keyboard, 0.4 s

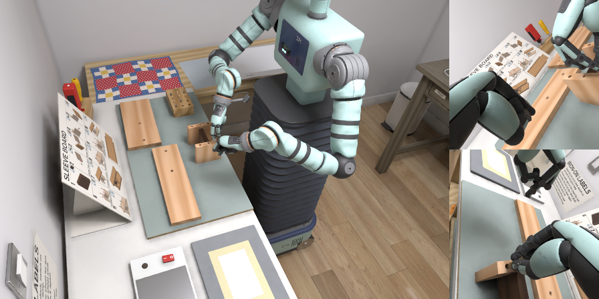R 17 871 955, 0 100 0, -42 0 -91, 0, tips 13 34 104, 20 42 105, 5 46 105. L 26 843 831, -31 94 14, 94 32 -12, 0, tips 17 -37 68, 15 -40 104, 5 -37 63. Base. Camera 1867, 3 70 71, 100 -5 0

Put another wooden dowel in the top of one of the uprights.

R> f7 s1
